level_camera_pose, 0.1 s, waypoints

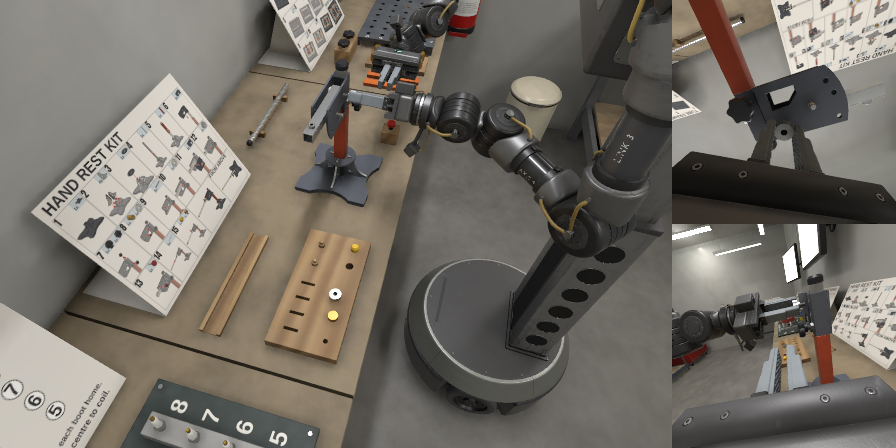R 119 546 875, -33 0 -94, -94 -1 33, 10. L 46 503 756, -94 1 33, -29 -50 -81, 24. Base. Camera 771, 1 77 64, 100 -1 0
R530636469467500406406499533010 L512626439406501533471450419024 B500500500

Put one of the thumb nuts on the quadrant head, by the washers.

R530637469467500406406499533010 L511626439406500533471449419020
